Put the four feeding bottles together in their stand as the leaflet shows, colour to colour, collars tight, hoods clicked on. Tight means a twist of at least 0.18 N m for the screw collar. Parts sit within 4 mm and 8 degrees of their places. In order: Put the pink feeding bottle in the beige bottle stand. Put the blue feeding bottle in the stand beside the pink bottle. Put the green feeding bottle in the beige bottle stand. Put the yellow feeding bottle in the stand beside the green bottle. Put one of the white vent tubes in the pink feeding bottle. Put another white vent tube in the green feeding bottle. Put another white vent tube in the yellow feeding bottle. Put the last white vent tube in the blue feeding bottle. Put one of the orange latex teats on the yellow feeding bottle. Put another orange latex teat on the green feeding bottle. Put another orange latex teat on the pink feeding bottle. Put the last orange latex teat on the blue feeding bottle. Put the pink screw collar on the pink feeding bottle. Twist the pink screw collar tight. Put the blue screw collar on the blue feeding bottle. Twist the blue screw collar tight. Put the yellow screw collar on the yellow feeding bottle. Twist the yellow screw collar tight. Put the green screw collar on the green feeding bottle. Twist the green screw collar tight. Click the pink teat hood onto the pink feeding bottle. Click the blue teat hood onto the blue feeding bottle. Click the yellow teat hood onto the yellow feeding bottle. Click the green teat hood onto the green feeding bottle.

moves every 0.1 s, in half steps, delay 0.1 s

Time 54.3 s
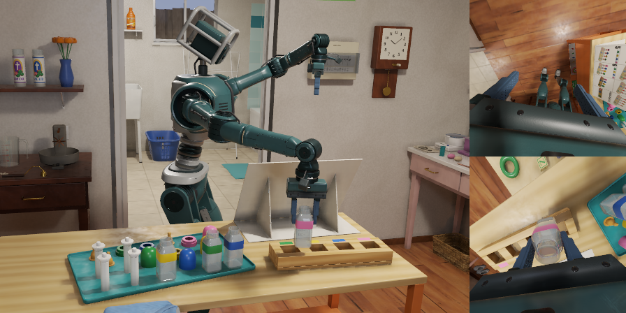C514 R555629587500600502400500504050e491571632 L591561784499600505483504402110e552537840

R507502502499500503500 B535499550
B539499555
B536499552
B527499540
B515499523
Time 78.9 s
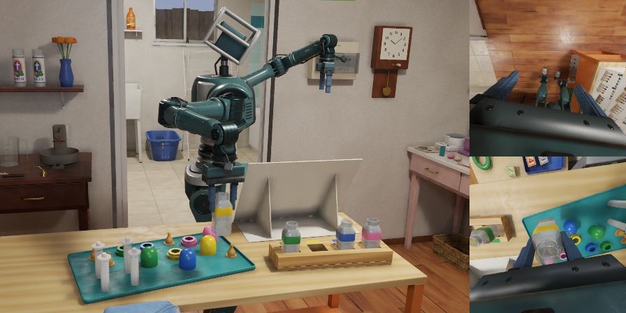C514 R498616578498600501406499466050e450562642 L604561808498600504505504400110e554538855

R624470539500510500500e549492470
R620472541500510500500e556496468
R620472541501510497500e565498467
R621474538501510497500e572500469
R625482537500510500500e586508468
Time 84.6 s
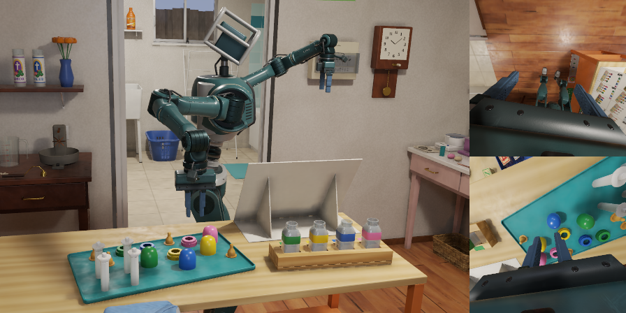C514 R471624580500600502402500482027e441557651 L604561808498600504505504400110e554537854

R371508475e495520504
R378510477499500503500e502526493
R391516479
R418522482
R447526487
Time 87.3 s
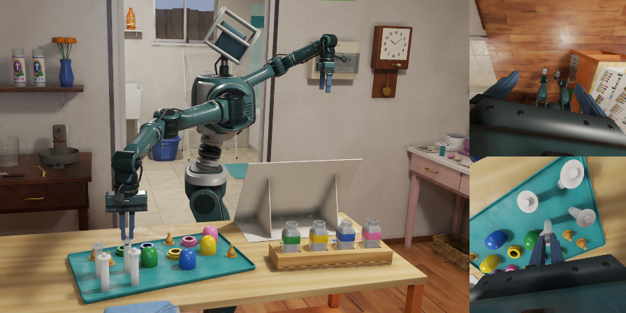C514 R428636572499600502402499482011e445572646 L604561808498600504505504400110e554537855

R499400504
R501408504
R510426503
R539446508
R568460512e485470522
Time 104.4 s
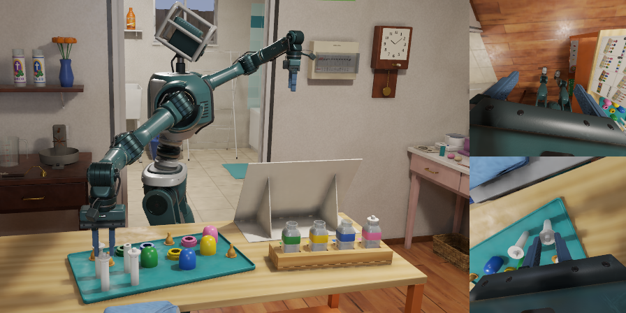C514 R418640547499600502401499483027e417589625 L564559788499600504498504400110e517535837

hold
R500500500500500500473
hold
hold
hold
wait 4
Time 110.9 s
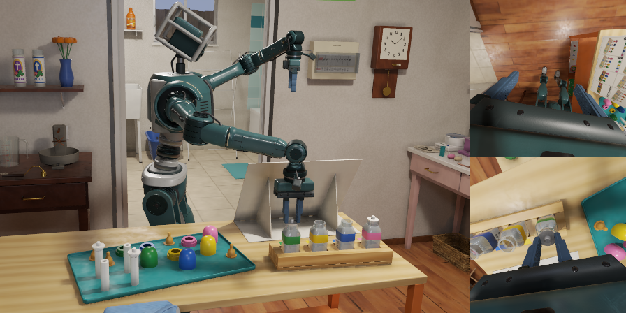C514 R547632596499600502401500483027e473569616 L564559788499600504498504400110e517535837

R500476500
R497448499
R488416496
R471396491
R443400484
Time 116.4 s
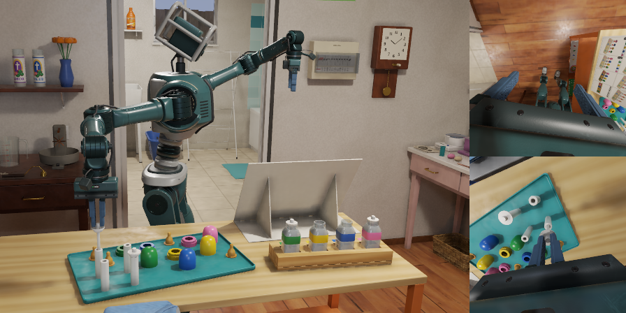C514 R410623564499600502401500484011e392569640 L564559788499600504498504400110e517534838

R535446509
R571460520
R600472526
R620480528e520498478
R631486528e530504470
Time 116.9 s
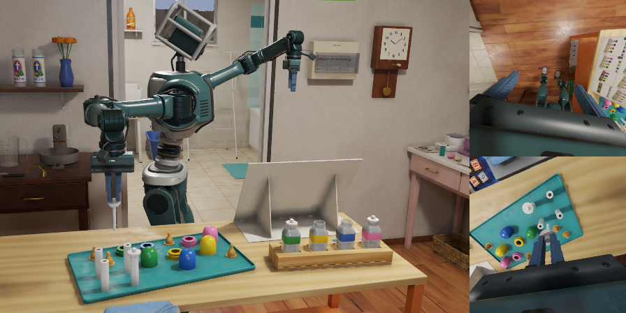C514 R424608567499600501401499484011e392562639 L564559788499600504498504400110e517534838

R631490528e538500463
R633492530e547498458
R633492530e556496455
R632492532e564498454
R633490534e575498453
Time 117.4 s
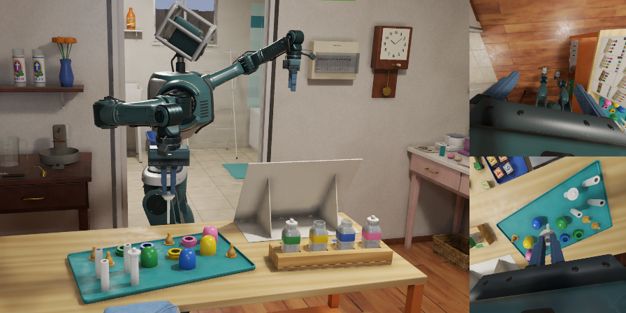C514 R460605575499600502401499484011e404562628 L564559788499600504498504400110e517534838

R629490535e578500458
R628492533e587500459
R627494530e595504463
R628492527e604502470
R628492527
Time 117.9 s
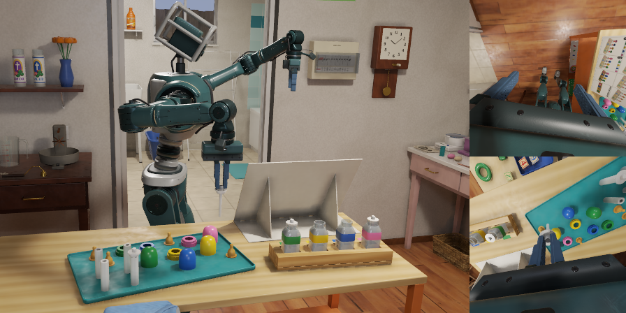C514 R496603584499600502401499484011e427562616 L564558788499600504498504400110e517534838

R629492529
R631490528
R628492525
R631494528
R630494531
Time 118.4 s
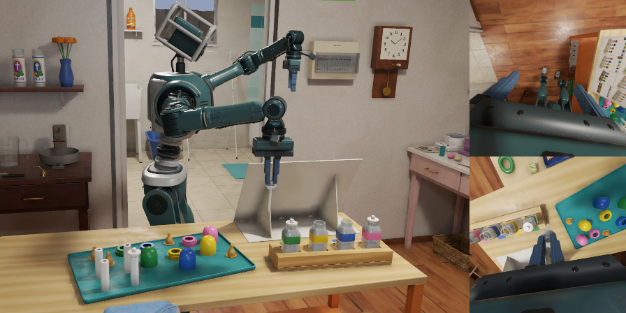C514 R532600592499600502401499484011e460563613 L564559788499600504498504400110e517535837

R625500530
R618508529
R593518523
R564526514
R533534503
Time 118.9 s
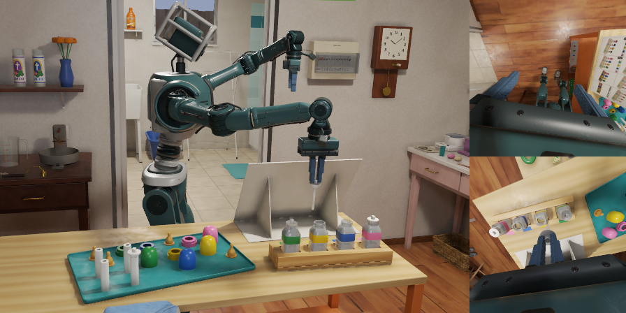C514 R565602600499600503401499484011e493563626 L564559788499600504498504400110e517534838

R510536499
R501524497
R499508498
hold
hold
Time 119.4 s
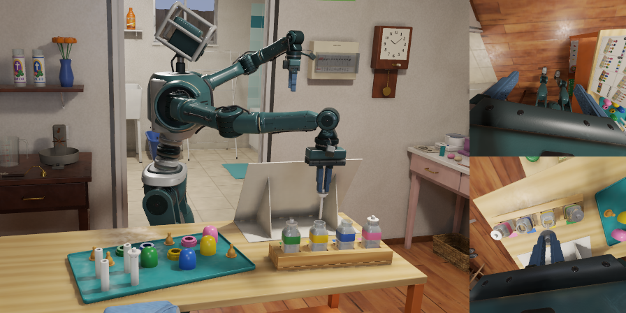C514 R569609600499600502401500484011e497565629 L564559788499600504498504400110e517535837

R499508498
R499518498
R499534498
R502548499
R501556497
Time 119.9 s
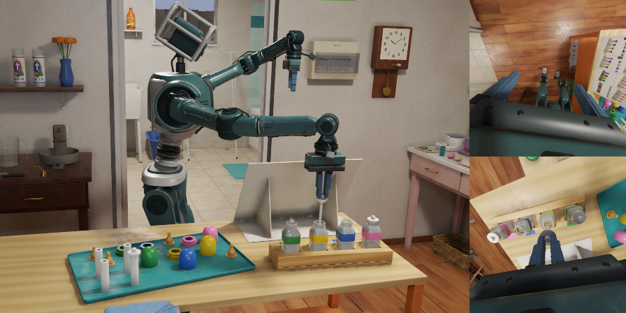C514 R569614600499600502401500484011e497567628 L564559788499600504498504400110e517535837

R499558498
R498554501
R498544501
R500534500
R500526500
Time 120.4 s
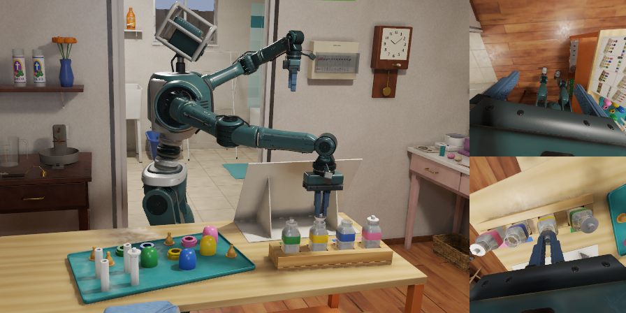C514 R569628600499600502401500484011e497573629 L564559788499600504498504400110e517535837

R503518501
R502512499
hold
hold
hold
R500504500500500500516
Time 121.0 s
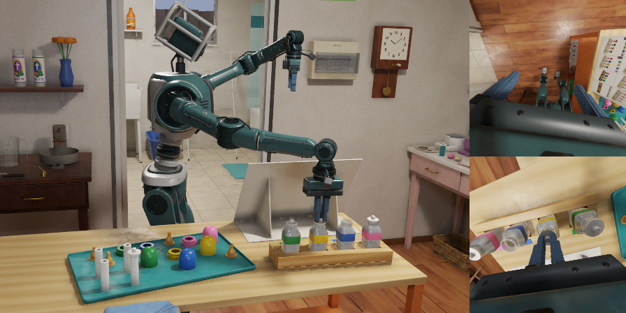C514 R569632600499600502401500484011e498575630 L564559788499600504498504400110e517535838

hold
hold
hold
hold
hold
R500486500
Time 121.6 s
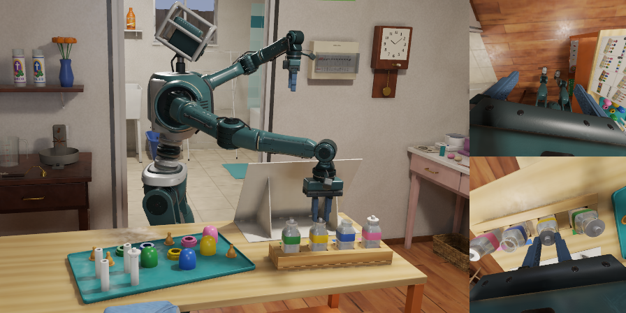C514 R569632600499600502401500484027e497575630 L564559788499600504498504400110e517535837

R502464499
R495434498
R480408492
R457402485
R427410479
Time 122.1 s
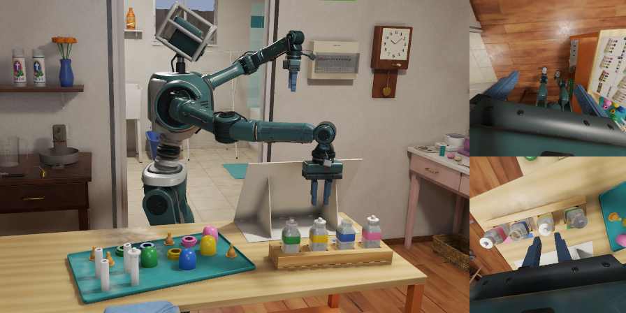C514 R566616599500600502401500484027e495570627 L564559788499600504498504400110e517535837

R403432472
R390454464
R382472461
R375484459
R375492457
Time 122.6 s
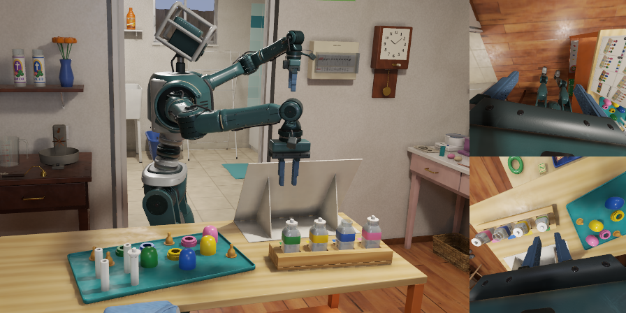C514 R538601590500600501401500484027e469565615 L564559788499600504498504400110e517535837

R380496455
R380498455e400492499
R377500456e401496507
R375502459e405496512
R375502459e411494518
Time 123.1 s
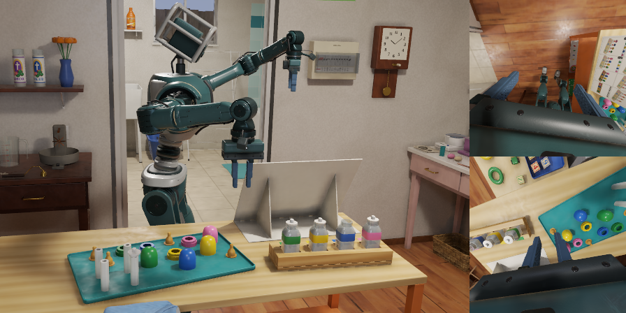C514 R504600578500600502401500484027e439562614 L564559788499600504498504400110e517535837

R375504459e418494525
R377504458e426496526
R380504459e435500527
R378508460e440498529
R378518460e450502526
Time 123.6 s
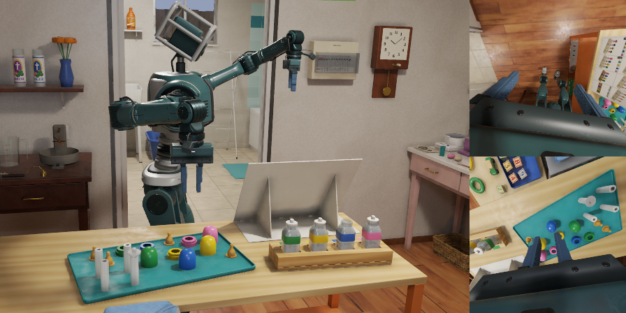C514 R469602567500600502401500484027e416561620 L564559788499600504498504400110e517534838

R385528462e459504523
R396548464e467510520
R408570468e476520515
R432582475e488526508
R455584482e497528503
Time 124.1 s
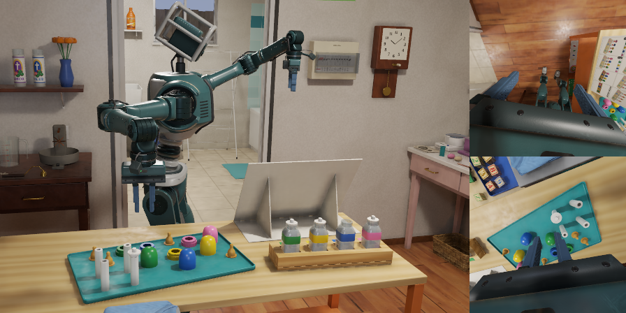C514 R440615557500600502401500484027e406564627 L564559788499600504498504400110e517535838

R477570489e502524499
R490554497e502518499
R496534501
hold
R500502500
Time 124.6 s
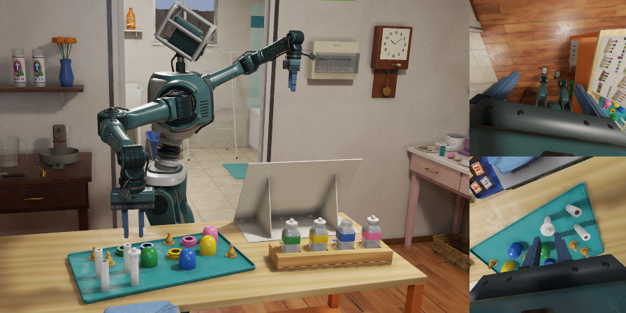C514 R435630556499600502401500484027e405570627 L564559788499600504498504400110e517534838

hold
hold
R503522501
R503544501500502500500
R500546500
R500536500
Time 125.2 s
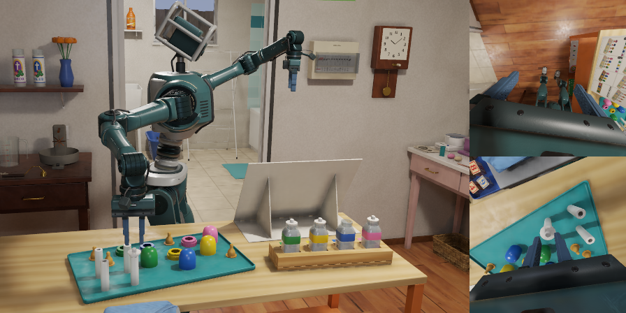C514 R436636556499600502401500485027e406571627 L564559788499600504498504400110e517534838

R498520501
hold
hold
R500500500500500500473
hold
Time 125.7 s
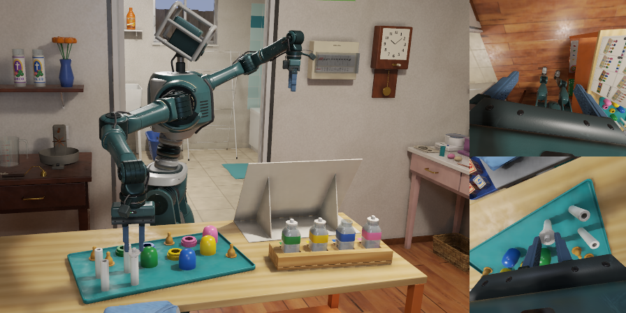C514 R435640556499600502401500485027e406573627 L564559788499600504498504400110e517534838

hold
hold
hold
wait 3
R502474499
R502444499e492484503
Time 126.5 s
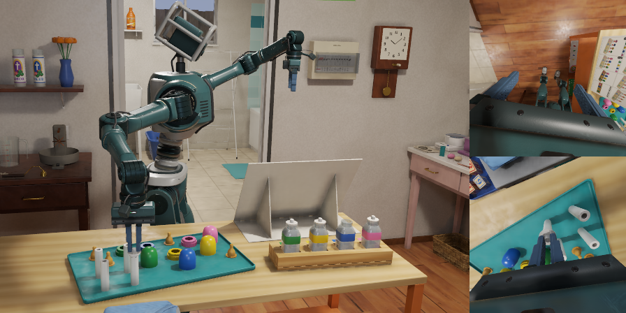C514 R436640556499600502401500485011e407573627 L564559788499600504498504400110e517534838

R500414500e491474503
R502396499e492464503
R504404501e499464498
R511422502e505472496
R538444518e505480496
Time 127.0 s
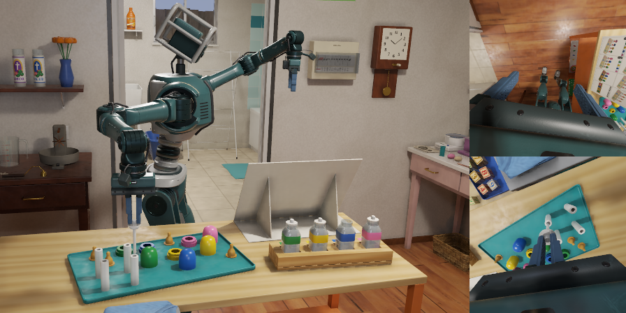C514 R436617556499600502401500485011e405565627 L564559788499600504497504400110e517535837

R569462535501498502500e504488499
R596472549500496500500e510494492
R615478555502494499500e523496486
R620486558502494499500e531498481
R624492558502494499500e542502475
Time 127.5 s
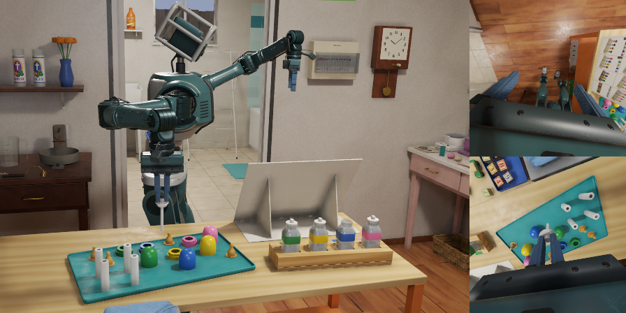C514 R457607566499600502402499482011e407562626 L564559788499600504498504400110e517535837

R625494560500492500500e553500471
R623494561500492500500e562500470
R623494561502492499500e570502471
R625492560501492497500e581504472
R620492558499492498500e587506476
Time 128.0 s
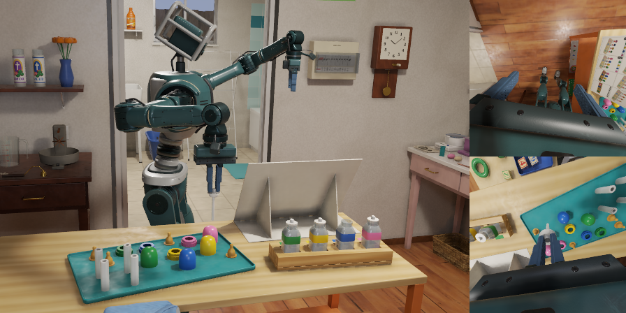C514 R491604582498600502403499475011e423562618 L564559788499600504498504400110e517534838

R617492556500492500500
R620492558500492500500
R626492558499492498500
R626492558499492498500
R622492557500492500500
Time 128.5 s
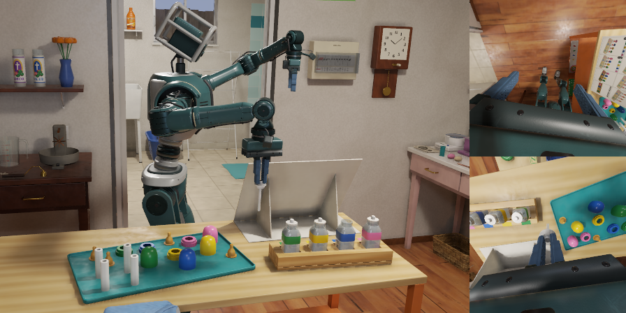C514 R526602598499600502405499468011e451563613 L564559788499600504498504400110e517535837

R622494559500492500500e621502523
R620496560499492498500e616494534 Le500498500
R620496560499494498500
R619498556499494498500
R608506547
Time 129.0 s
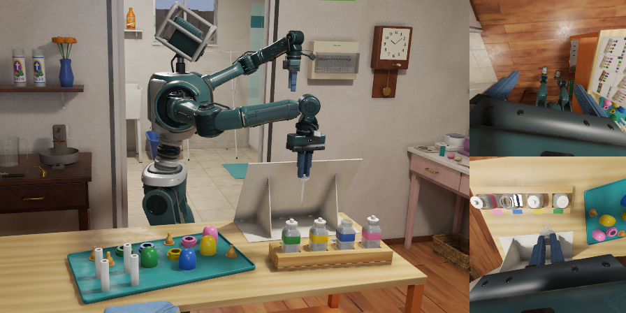C514 R560601614498600502408499461011e484563621 L564559788499600504498504400110e517535837

R594514539499496498500
R565520528
R538522517
R517516505
R504506501
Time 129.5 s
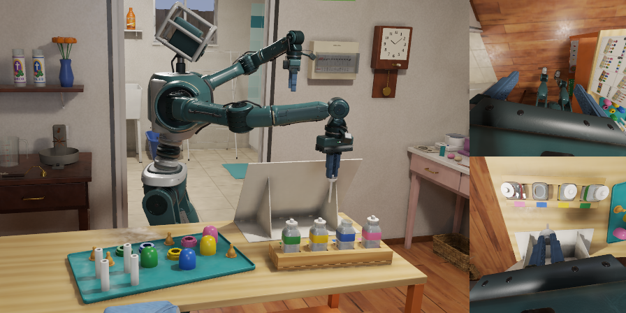C514 R581604625498600502409499459011e505563636 L564559788499600504498504400110e517534837

hold
hold
B503502497
B513506489
B526511478
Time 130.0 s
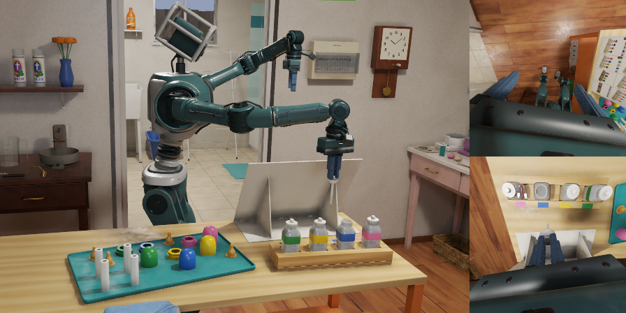C514 R582605624499600502409500459011e506563636 L565559787499600504497504400110e518535837

B538516468
B547520460
B552522455
B555522453
B553521455
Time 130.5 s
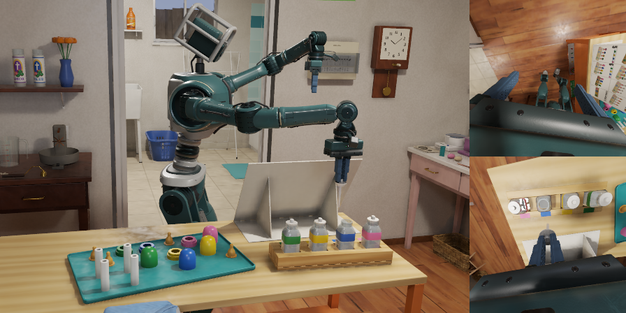C514 R587605615499600502404500471011e513563636 L591559779499600504485504401110e550535834

B548520459
B538517467
B527512476
B514506487
hold
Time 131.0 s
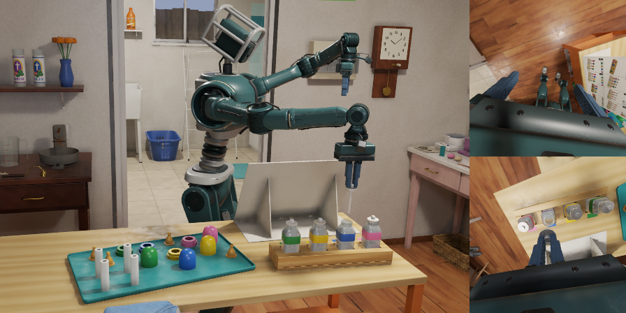C514 R592605604499600502401500485011e521563636 L619559766499600505471504404110e586535826

hold
hold
hold
hold
hold
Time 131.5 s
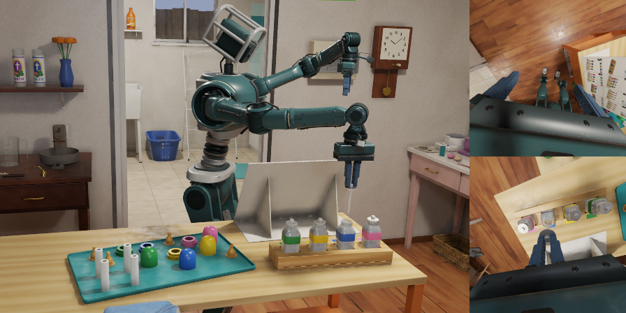C514 R591605603500600502401500485011e521563635 L619559765500600505470504405110e587534826

hold
R497522503
R496546506
R497556503
R498554501
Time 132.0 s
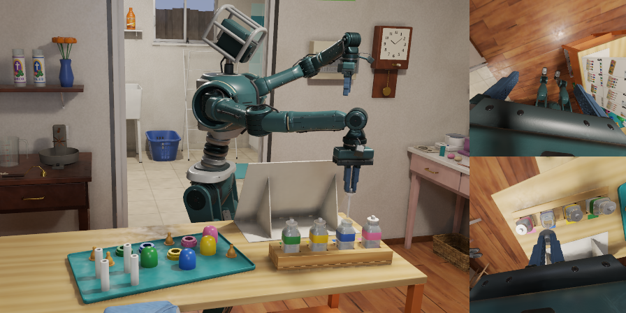C514 R590610604499600502401500485011e520566635 L619559765500600505470504405110e587535826

R500556500
R500558500
R502554499
R502546499
R501534502
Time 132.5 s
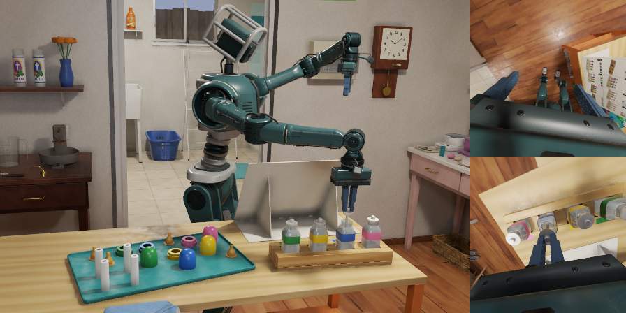C514 R590626604499600502401500485011e519572635 L619559765500600505470504405110e587535826

R501524502
R500516500
R499510498
R500506500
hold
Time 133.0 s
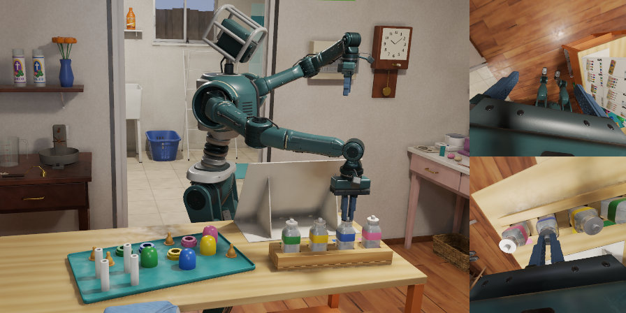C514 R590632604500600502401500485011e519575635 L619559765500600505470504405110e587535826

hold
R500502500500500500516
hold
hold
R500500500
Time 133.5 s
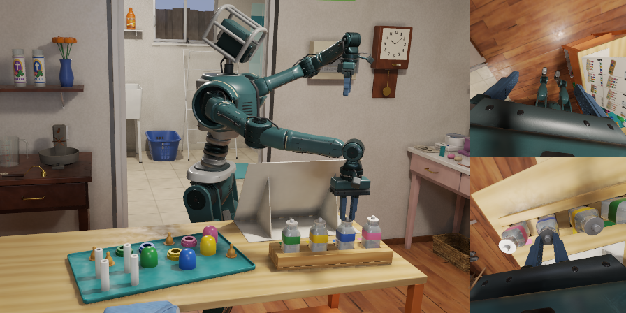C514 R591632604500600502401500485025e519575635 L619559765500600505470504405110e587535826

R500496500500500500511
R500476500
R497448499
R484416497
R465396495
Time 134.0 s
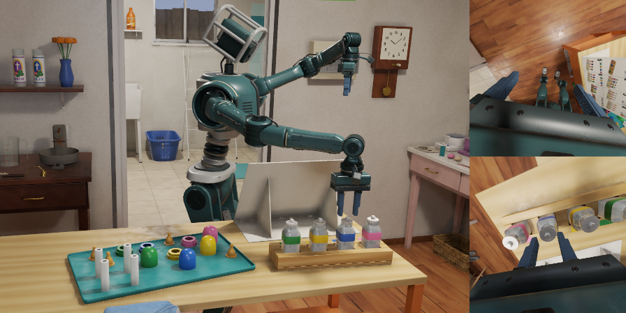C514 R590627604500600502401500485038e519573635 L619559765500600505470504405110e587535826

R432400494
R402416492
R383440492
R375462493
R370482491
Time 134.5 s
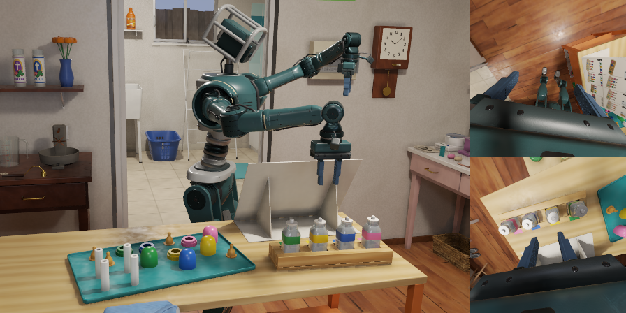C514 R570603603500600501401500485038e497565626 L619559765500600505470504405110e587535826

R363496491
R364500493
R366500494
R368500493
R368500493e391494538
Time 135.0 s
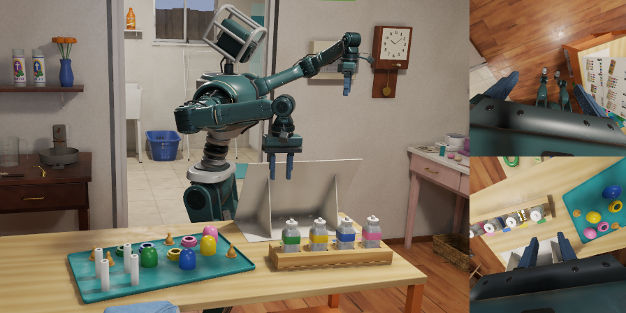C514 R533600601500600501401500485038e462563628 L619559765500600505470504405110e587535826

R366500494
R369500495
R367500496
R365500494
R363500491
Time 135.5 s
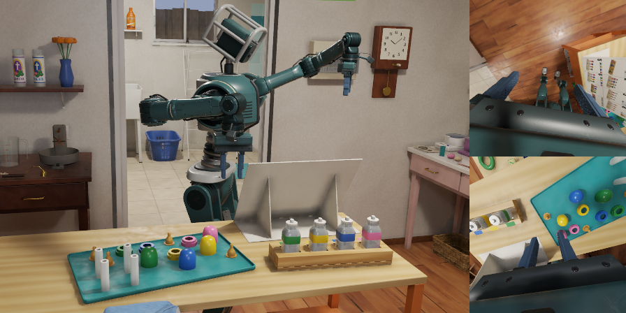C514 R496600599500600502401500485038e433561643 L619559765500600505470504405110e587534826

R366500487
R366500486
R366500487
R366500487
R370502486e477502538
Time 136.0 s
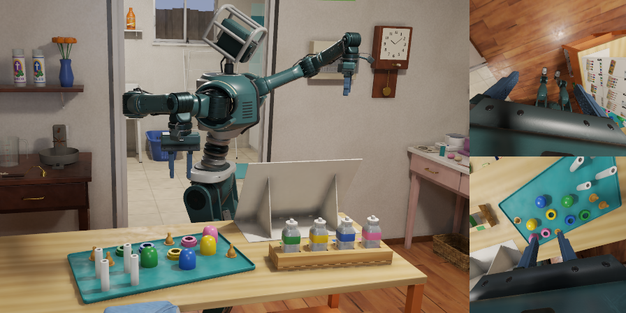C514 R459600596500600502401500485038e417559662 L619559765500600505470504405110e587534826

R372508485e483508529
R372516485e488506521
R373532489e491508518
R379550494e493520511
R394572495e497532503
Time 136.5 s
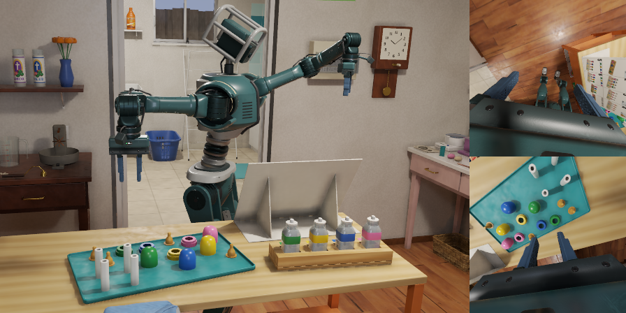C514 R423604593500600502401501485038e412560670 L619559765500600505470504405110e587535826

R409596494e502540495
R434610493e507550489
R458616496e510554486
R477612495e512552487
R487598494e514548487
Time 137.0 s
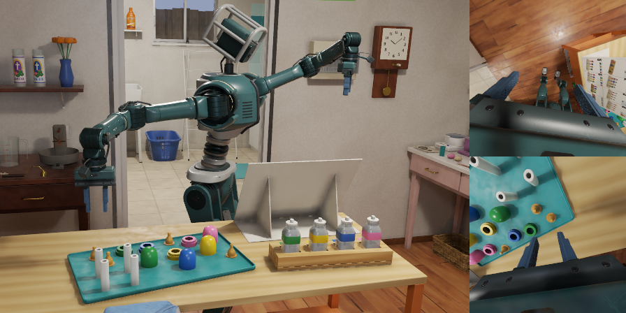C514 R401630593500600502401501485038e413572668 L619558765500600505470504405110e587534826

R496572495e512536487
R501548497e510524492
R502524499
R500508500
hold
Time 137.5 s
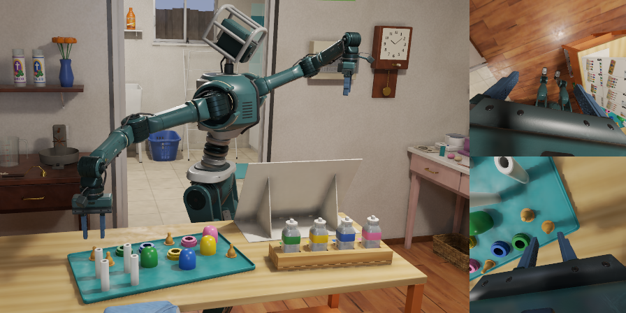C514 R399648592500600502401500485038e416581666 L619559765500600505470504405110e587534826

hold
R497518499
R497536499
R500550500501500502500
R500552500
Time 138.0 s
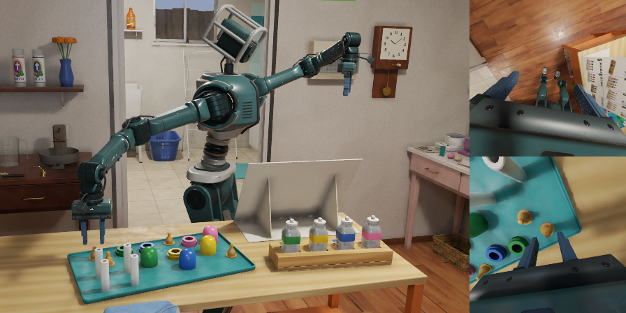C514 R398653592499600502401500485038e417583664 L619559765500600505470504405110e587534826

R502544499
R502530499
R500516500
hold
hold
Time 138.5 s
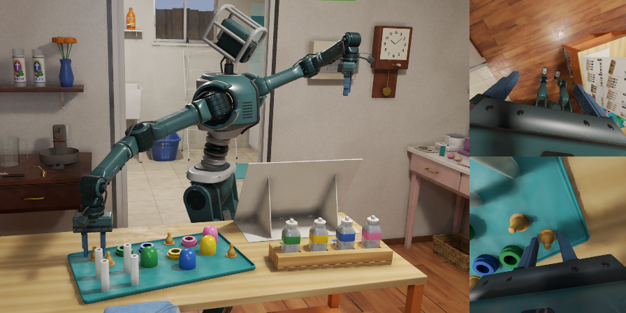C514 R399662592499600502401499485038e420587662 L619559765500600505470504405110e587534826

R500500500500500500478
hold
hold
hold
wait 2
R506474500
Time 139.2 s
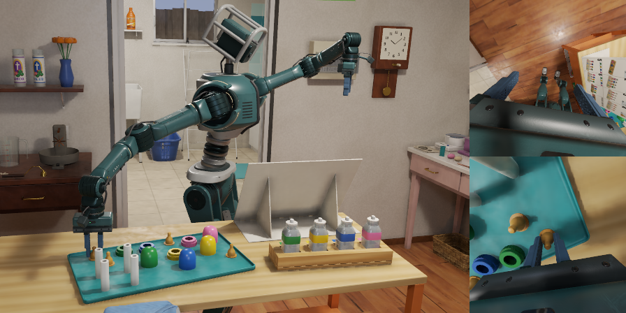C514 R399662592499600502401499485023e420588662 L619559765500600505470504405110e587534826

R517448500
R546432503e473468531
R578426505e473470533
R603434504e482470521
R618448505e492478507
